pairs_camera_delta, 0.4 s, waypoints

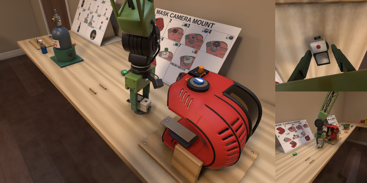R 9 44 672, -1 81 59, -58 48 -66, 62. Camera 462, 1 -81 -59

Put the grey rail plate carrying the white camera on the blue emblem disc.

position x=+2 y=+19 z=+12 rotation rx=+0.1 ry=+0.0 rz=-0.1
